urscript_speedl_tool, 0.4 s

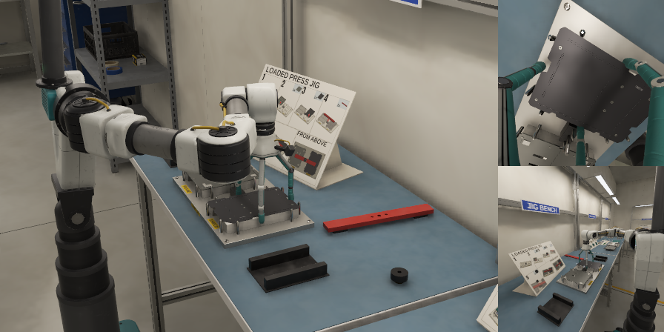R 16 802 1576, 0 100 0, -92 0 -38, 153, tips 0 -75 202, 74 42 200, -77 44 200. Base. Camera 1693, -1 40 92, 100 3 0

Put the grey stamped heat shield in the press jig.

speedl(in_tool([0.004, 0.010, -0.001, 0.00, 0.00, 0.00]), a=5)
rq_move(51)
set_thumb([0.000, -0.010, -0.001])
set_index([0.065, 0.013, -0.009])
set_middle([-0.063, 0.013, -0.009])
set_base([0.000, 0.000, 0.000])
